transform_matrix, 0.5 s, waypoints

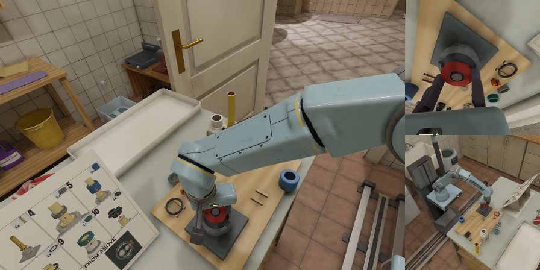R 600 126 97, 0 0 -100, 71 71 -1, 53. Camera 411 306 603, 50 -54 -68, -79 -61 -9
matrix: -0.706 0.708 -0.004 0.600 0.708 0.706 -0.004 0.126 0.000 -0.005 -1.000 0.097; gripper: 0.053

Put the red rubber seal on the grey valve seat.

matrix: -0.706 0.708 -0.003 0.601 0.708 0.706 -0.003 0.126 0.000 -0.004 -1.000 0.089; gripper: 0.047
